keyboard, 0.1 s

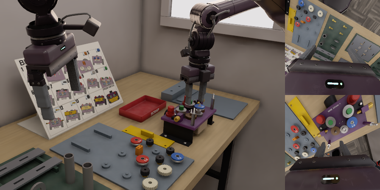R 195 392 937, 0 100 0, 86 0 51, 47. L -154 237 550, 11 99 9, -22 12 -97, 110. Base. Camera 541, 1 38 93, 100 -3 0

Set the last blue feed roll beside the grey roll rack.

R> d10 f4 w24 e3
